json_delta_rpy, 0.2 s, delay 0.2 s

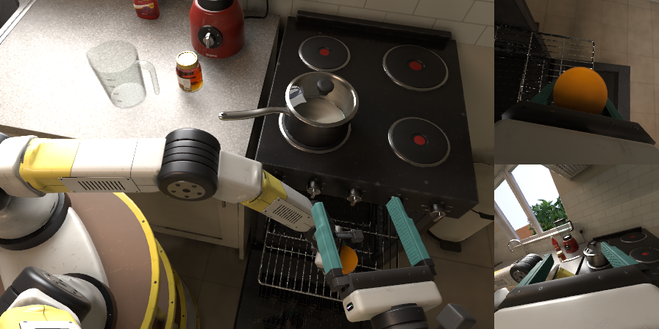R 560 -311 952, 42 91 -7, 90 -42 -14, 110. L 687 -315 422, 27 -35 -90, -78 -62 1, 78. Camera 301 -398 1434, 29 43 -86, 84 -55 1

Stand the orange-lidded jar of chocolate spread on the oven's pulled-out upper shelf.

{"left": {"position": {"x": -0.5, "y": -0.4, "z": -0.8}, "rotation": {"roll": 0.1, "pitch": 0.2, "yaw": 0.4}, "grip": 0.62}}
